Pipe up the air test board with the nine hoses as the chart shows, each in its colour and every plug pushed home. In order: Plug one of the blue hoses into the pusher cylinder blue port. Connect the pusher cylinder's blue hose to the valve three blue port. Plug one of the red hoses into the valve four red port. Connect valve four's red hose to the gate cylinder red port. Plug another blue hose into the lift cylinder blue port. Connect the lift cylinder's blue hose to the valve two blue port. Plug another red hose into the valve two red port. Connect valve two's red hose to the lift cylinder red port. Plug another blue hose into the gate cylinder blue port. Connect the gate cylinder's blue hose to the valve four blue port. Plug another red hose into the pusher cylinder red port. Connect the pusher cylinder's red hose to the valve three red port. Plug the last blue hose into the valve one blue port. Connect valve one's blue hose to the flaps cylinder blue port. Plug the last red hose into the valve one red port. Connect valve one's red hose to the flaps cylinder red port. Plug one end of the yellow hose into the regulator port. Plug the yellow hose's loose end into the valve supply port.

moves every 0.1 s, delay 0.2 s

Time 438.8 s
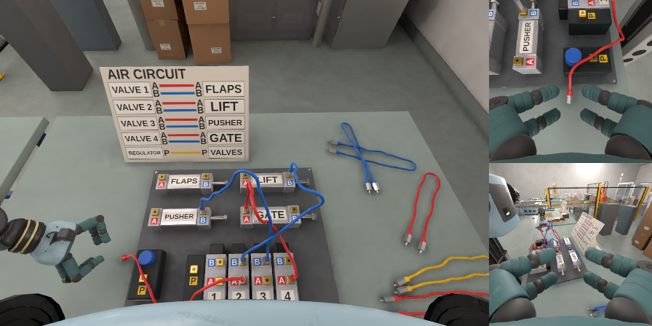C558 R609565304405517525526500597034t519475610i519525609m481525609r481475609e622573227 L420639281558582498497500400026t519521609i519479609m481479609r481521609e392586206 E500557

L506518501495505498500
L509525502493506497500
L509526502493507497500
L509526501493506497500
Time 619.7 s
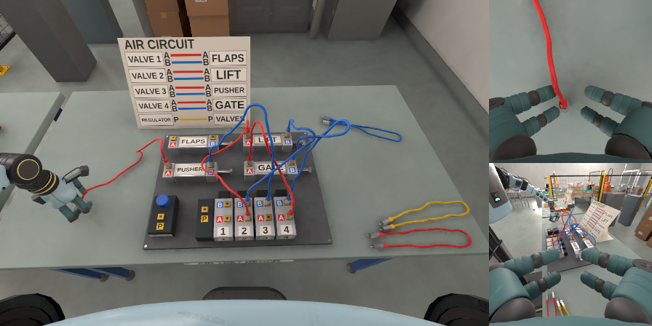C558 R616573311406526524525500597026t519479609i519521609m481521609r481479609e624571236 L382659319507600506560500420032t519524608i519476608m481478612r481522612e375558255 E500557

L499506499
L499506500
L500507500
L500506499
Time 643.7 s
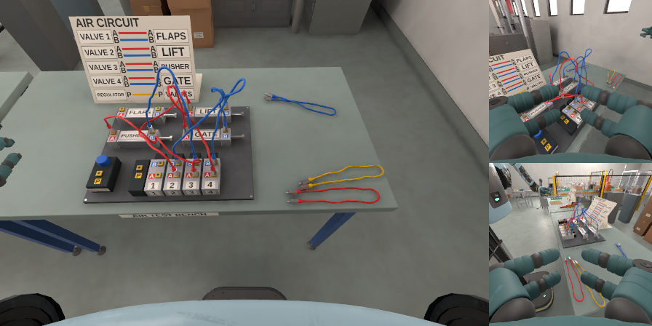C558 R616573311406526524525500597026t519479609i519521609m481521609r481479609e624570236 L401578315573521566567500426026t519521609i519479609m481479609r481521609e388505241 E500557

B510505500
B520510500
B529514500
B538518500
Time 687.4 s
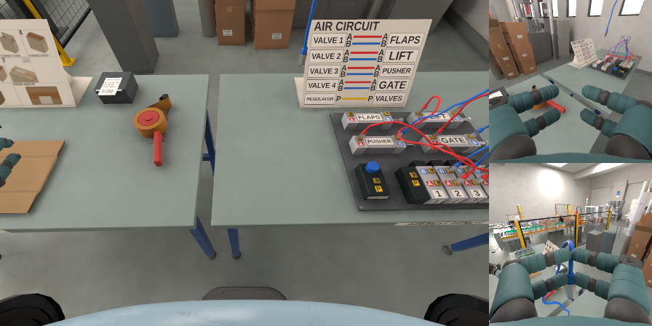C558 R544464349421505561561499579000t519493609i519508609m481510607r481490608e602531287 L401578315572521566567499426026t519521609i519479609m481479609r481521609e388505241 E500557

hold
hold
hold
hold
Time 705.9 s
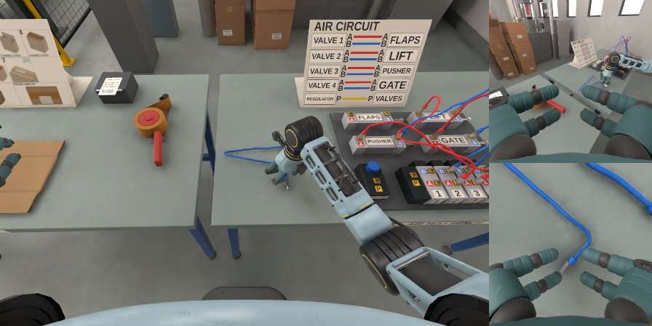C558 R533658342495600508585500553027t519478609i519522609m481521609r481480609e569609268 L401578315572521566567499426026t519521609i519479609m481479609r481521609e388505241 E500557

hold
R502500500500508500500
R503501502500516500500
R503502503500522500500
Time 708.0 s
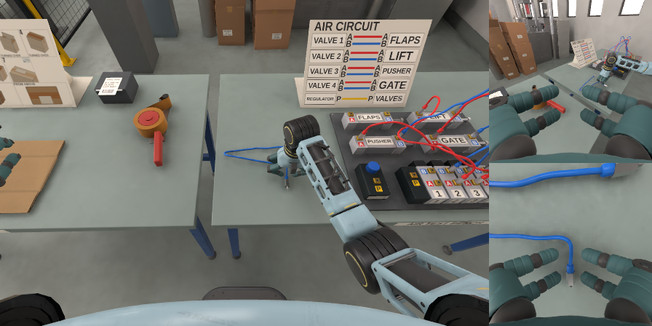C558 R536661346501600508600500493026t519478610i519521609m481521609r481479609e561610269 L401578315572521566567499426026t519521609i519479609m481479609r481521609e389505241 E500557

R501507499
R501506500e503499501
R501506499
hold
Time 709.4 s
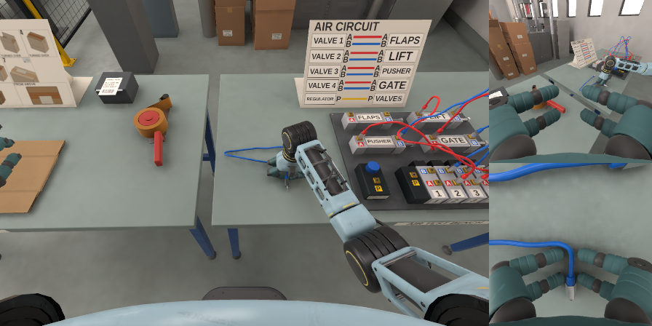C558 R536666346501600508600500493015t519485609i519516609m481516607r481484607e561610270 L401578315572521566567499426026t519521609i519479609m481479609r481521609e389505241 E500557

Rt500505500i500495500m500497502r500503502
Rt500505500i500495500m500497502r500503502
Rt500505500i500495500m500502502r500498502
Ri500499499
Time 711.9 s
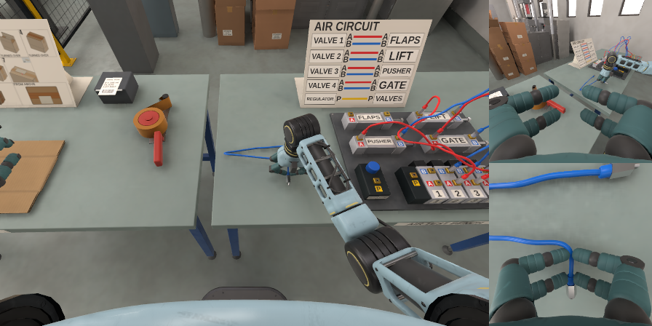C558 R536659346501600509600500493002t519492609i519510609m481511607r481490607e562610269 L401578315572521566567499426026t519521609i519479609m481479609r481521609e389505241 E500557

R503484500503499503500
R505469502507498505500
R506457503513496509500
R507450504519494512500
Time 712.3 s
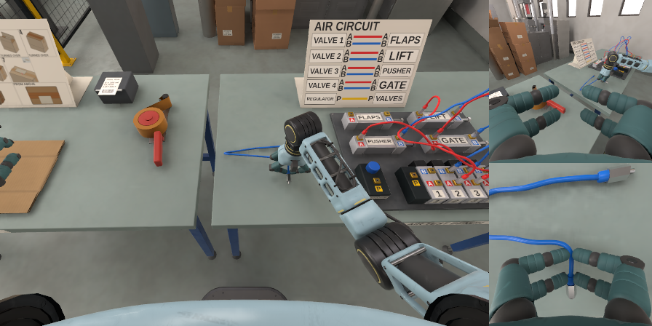C558 R536656346499599511600501494002t519492609i519510609m481511607r481490607e566609270 L401578315572521566567499426026t519521609i519479609m481479609r481521609e389505241 E500557

R510446504524494514500
R513444503527494514500e529506470
R516444502528494513500
R518444501529494512500
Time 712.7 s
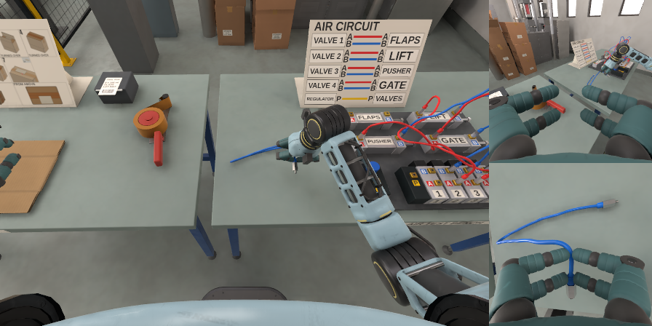C558 R538639348485593533599515502002t519492609i519510609m481511607r481490607e573611264 L401578315572521566567499426026t519521609i519479609m481479609r481521609e389505241 E500557

R521446501530495511500
R524447501532497510500
R529450500533498509500
R534453499534499508500
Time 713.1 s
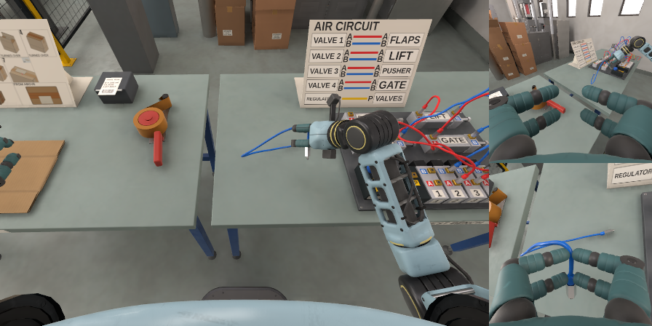C558 R544619350471574561595526515002t519492609i519510609m481510607r481490607e582612253 L401578315572521566567499426026t519521609i519479609m481479609r481521609e388505241 E500557

R539458498535501508500i500486489m500490493r500509493
R544463496536502507500i500485489m500494496r500506496
R549470493536504506500
R551478491535506505500e527477451
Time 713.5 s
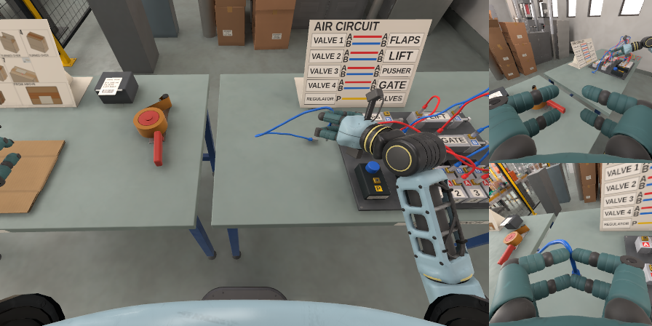C558 R554603350464542584593526527002t519492609i519509609m481505604r481494604e588612238 L401578315572521566567499426026t519521609i519479609m481479609r481521609e388505241 E500557

R549486489531508504500e542464460
R546492489527509503500e566440477
R545497488524510502500
R547503485524512501500
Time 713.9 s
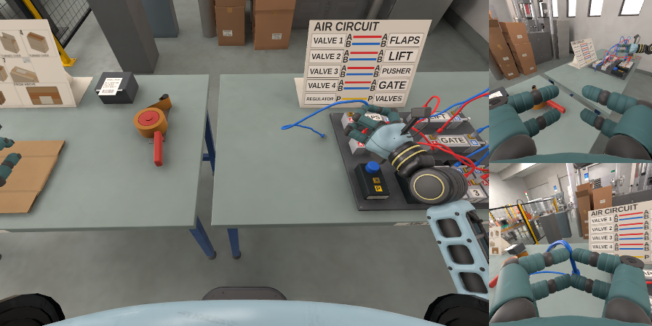C558 R570595348468505595593520530001t519492609i519509609m481505604r481494604e596605222 L401578315572521566567499426026t519521609i519479609m481479609r481521609e388505241 E500557

R550508481524515500500
R550513478522518499500
R549517476517521498500
R547522477511524498500
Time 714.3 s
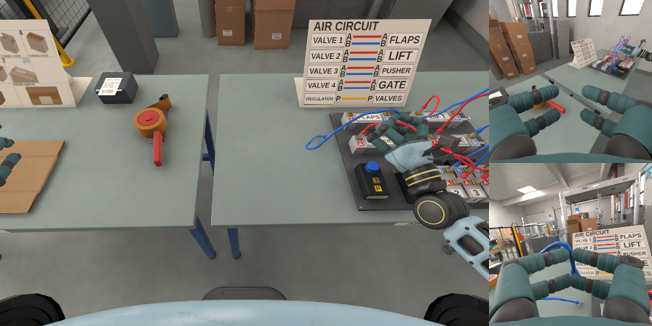C558 R586595342482479596597513521001t519492609i519509608m481505604r481494604e615585219 L401578315572521566567499426026t519521609i519479609m481479609r481521609e388505241 E500557

R546526478504528498500
R545529481498531499500
R545531483494533501500
R545533487490535503500e440540489
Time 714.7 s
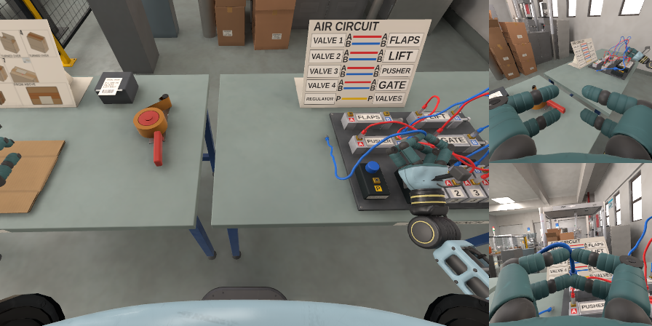C558 R603603335508468594599509494001t519492609i519509608m481505604r481494604e608591213 L401578315572521566567499426026t519521609i519479609m481479609r481521609e388505241 E500557

R545535490487537505500e430543501
R544537494483539506500e421545516
R543538499481538508500
R542537505481535508500
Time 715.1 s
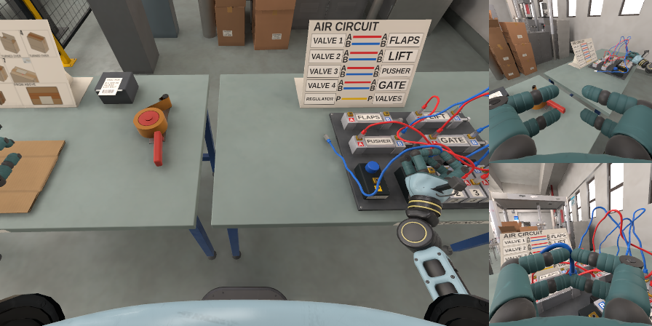C558 R619614331547479586588509454001t519492609i519509608m481505604r481494604e590604209 L401578315572521566567500426026t519521609i519479609m481479609r481521609e388505242 E500557

R541535512483530508500
R542530519487522506500
R542523523491513504500
R539514523t500510492
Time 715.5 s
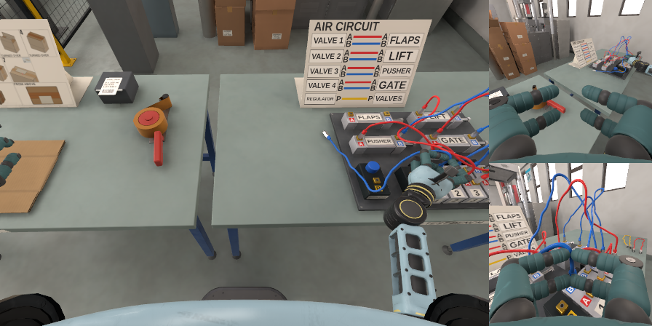C558 R635626332577500564564503423000t519492609i519508609m481505604r481494604e569616223 L401578315572521566567499426026t519521609i519479609m481479609r481521609e389505241 E500557

R533507520
R521503512
hold
hold
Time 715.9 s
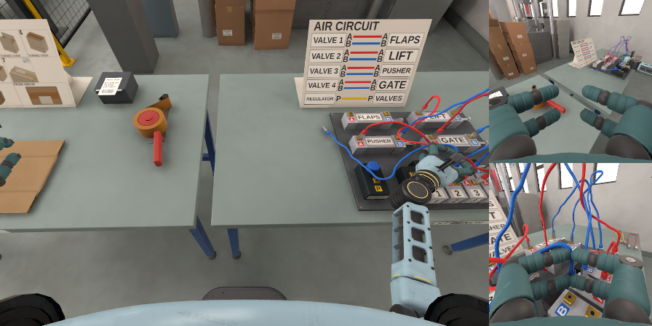C558 R647631340582505557557500418000t519492609i519508609m481505604r481494604e572617238 L401578315572521566567499426026t519521609i519479609m481479609r481521609e388505241 E500557

R501500499500500501500
hold
hold
hold
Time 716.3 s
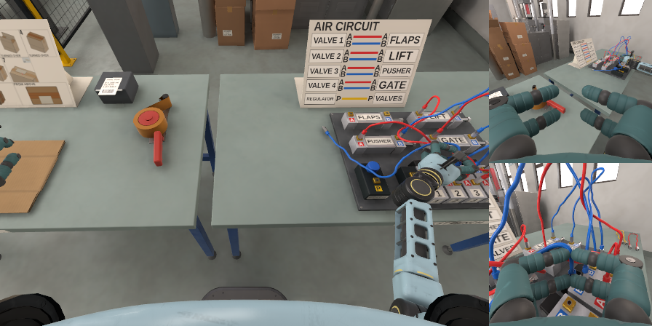C558 R649631341582505557557500418000t519492609i519508609m481505604r481494604e573616240 L401578315572521566567499426026t519521609i519479609m481479609r481521609e388505241 E500557

hold
R490494491
R478486483
R466477477502496497500
R460469477504490494500e490498455
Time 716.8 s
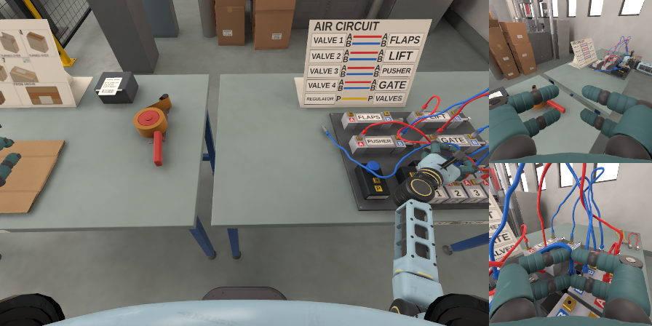C558 R648631340582506557557500418000t519492609i519508609m481505604r481494604e573616239 L401578315572521566567499426026t519521609i519479609m481479609r481521609e388505241 E500557

R456465482508479489500e507491447
R454464488510470486500e529482443
R452467494511464485500e552472447
R450469498510461486500
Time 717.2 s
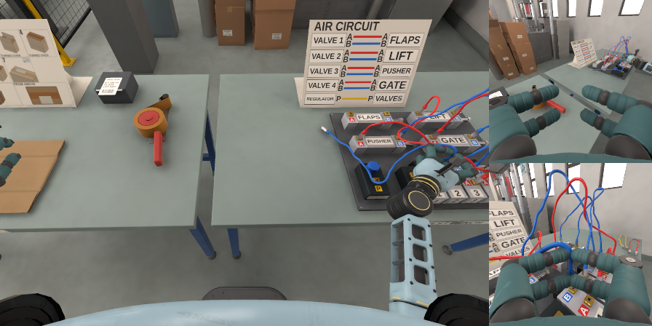C558 R635621333575499566566499425000t519492609i519508609m481505604r481494604e569616225 L401578315572521566567499426026t519521609i519479609m481479609r481521609e388505241 E500557

R448470500509461487500
R447470502508462489500
R447471505506464491500
R447471508504466492500
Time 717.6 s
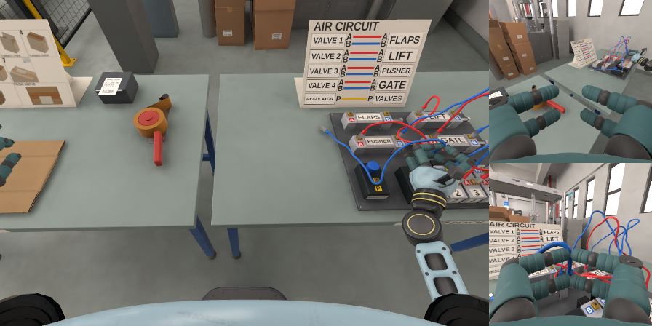C558 R618609333541480589590493457000t519492609i519508608m481505604r481494604e587605209 L401578315572521566567499426026t519521609i519479609m481479609r481521609e388505242 E500557

R447471510500470493500
R447472512497473493500
R447474514493477493500r500507496
R447476516490480493500
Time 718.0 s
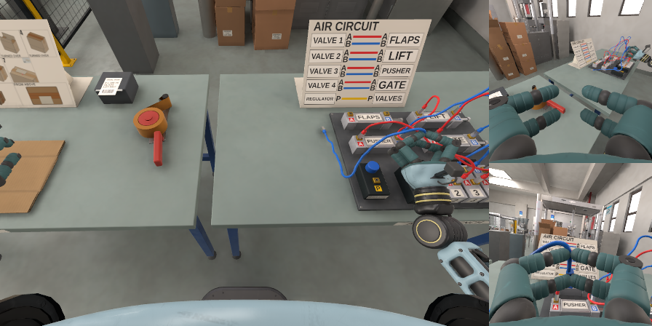C558 R599599336501473596599485494000t519492609i519508608m481505604r481494604e607590211 L401578315572521566567499426026t519521609i519479609m481479609r481521609e388505241 E500557

R447478518487482492500
R447479519486483492500
R446479518486484491500m500493495
R444480518487484491500
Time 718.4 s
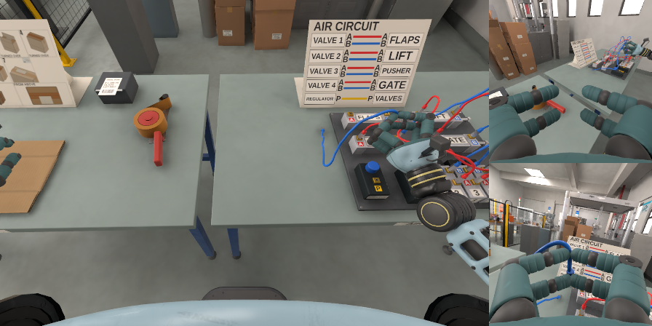C558 R580591342476484596596478520000t519492609i519508608m481505605r481495605e613587217 L401578315572521566567499426026t519521609i519479609m481479609r481521609e388505241 E500557

R443481518487484491500
R443484519488483490500
R444487518488483490500
R445492518488484489500
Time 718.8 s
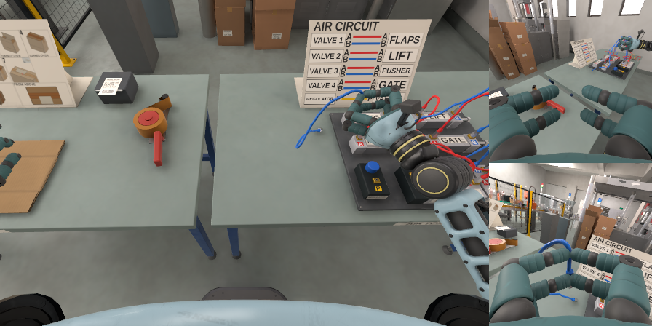C558 R561585349458502591587474541000t519492609i519508608m481505605r481495605e603601227 L401578315572521566567499426026t519521609i519479609m481479609r481521609e388505241 E500557

R445499516486484487500
R446507515484484486500t500510492
R452519512482485484500
R459532509480487482500
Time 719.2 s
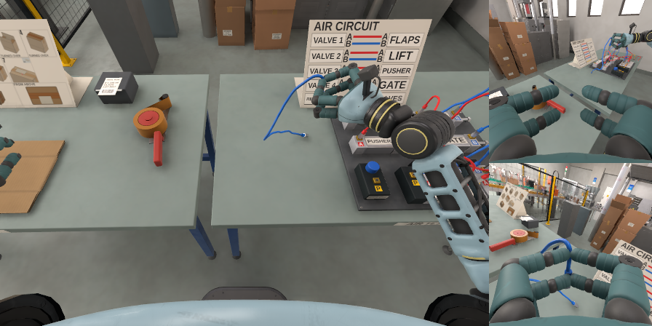C558 R541582356443521580574472560000t519492609i519508608m481506605r481495605e602601248 L401578315572521566567499426026t519521609i519479609m481479609r481521609e388505241 E500557

R473544506478489480500t500510492
R485552503478492478500
R498556500478494478500
R508556497478496478500
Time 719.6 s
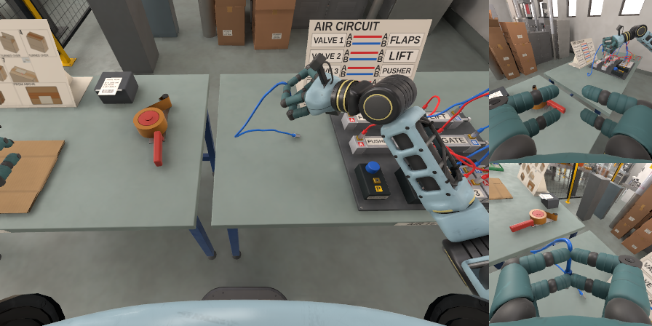C558 R526593360439549562558474577000t519493609i519508608m481505605r481495605e598597267 L401578315572521566567499426026t519521609i519479609m481479609r481521609e388505241 E500557

R515556495479497479500
R520554494479498479500
R524553492480499479500
R527552490480499479500
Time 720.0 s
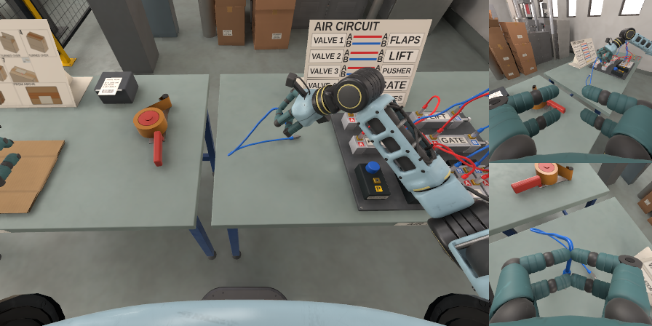C558 R526613359451577542547483586000t519493609i519508608m481506605r481495605e594594275 L401578315572521566567499426026t519521609i519479609m481479609r481521609e388505241 E500557

R529550489481500480500
R531548489482500481500
R531544489486500484500
R529537490490500488500
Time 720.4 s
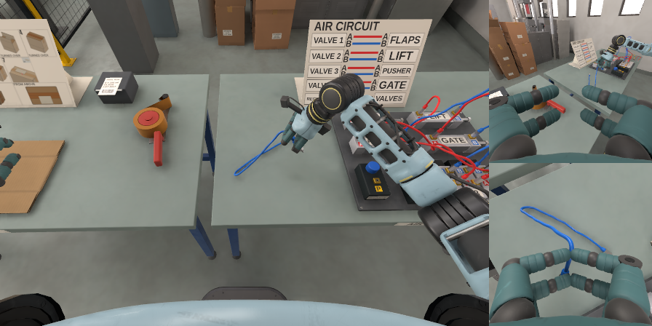C558 R535632356472594520543493590000t519493609i519508608m481506605r481495605e590592280 L401578315572521566567499426026t519521609i519479609m481479609r481521609e388505241 E500557

R520524492
R510511495498500496500
hold
hold
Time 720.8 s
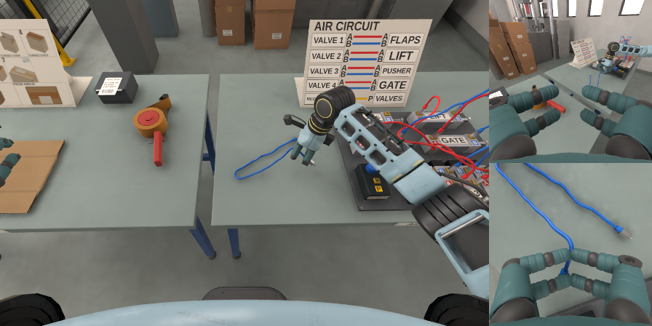C558 R545646352486599507542500591000t519493609i519508608m481506605r481495605e589592281 L401578315572521566567499426026t519521609i519479609m481479609r481521609e388505241 E500557

hold
R515503502499493499500
R530506504499486498500
R541508505499481497500
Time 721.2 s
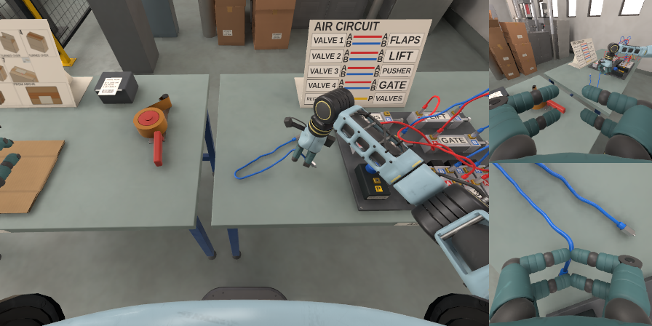C558 R546647352488599506542499591000t519493609i519508608m481506605r481495605e589592281 L401578315572521566567499426026t519521609i519479609m481479609r481521609e388505241 E500557

R544509505500480497500
R545509506500479497500
R544509506499479496500
R544508506499479496500
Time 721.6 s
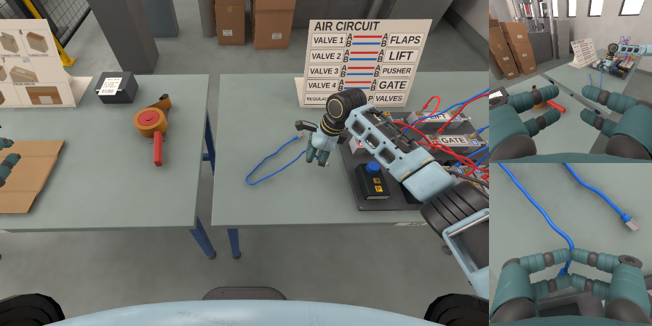C558 R557649354490599503525500597000t519493609i519508608m481506605r481495605e592590281 L401578315572521566567499426026t519521609i519479609m481479609r481521609e388505241 E500557

R542509506499481496500
R536511504500486497500
R527514501
R517515499
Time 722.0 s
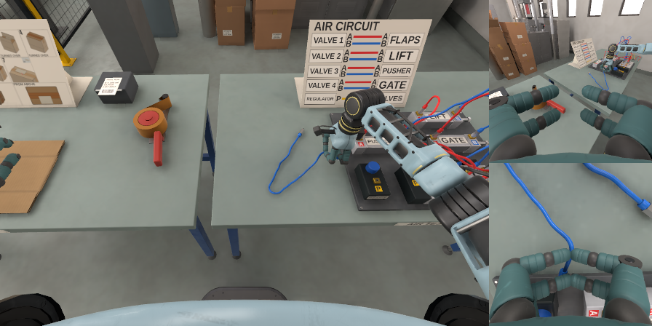C558 R572653356493600500500500600000t519493609i519508608m481506605r481495605e594587282 L401578315572521566567499426026t519521609i519479609m481479609r481521609e388505241 E500557

R508515499
R502512499
R500509499
R500506499
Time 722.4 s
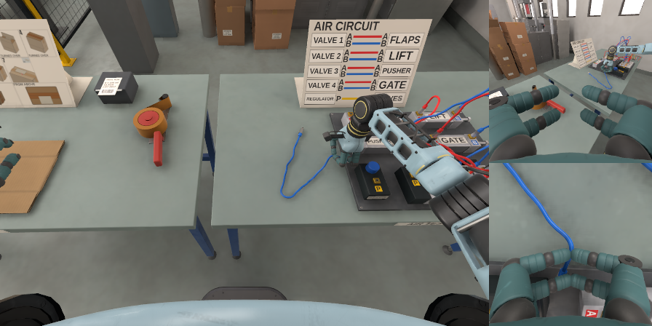C558 R579658356495600499493501600000t519493609i519508608m481506605r481495605e593587282 L401578315572521566567499426026t519521609i519479609m481479609r481521609e388505241 E500557

R501504499
hold
hold
Rt500507495i500490493m500496498r500504498
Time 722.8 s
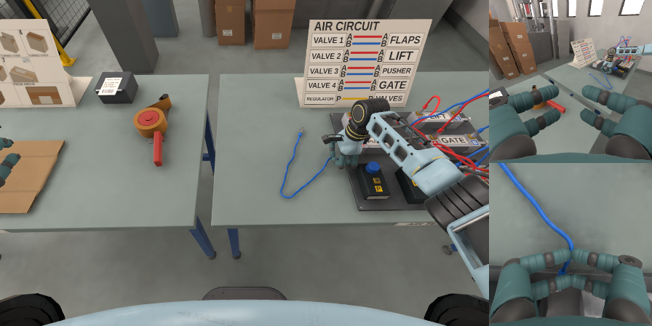C558 R579661356495600499493500600000t519493609i519508608m481506605r481495605e592588283 L401578315572521566567499426026t519521609i519479609m481479609r481521609e388505241 E500557

Rt500505497i500493496m500499500r500500501
hold
R500499499500500501500r500501500
hold
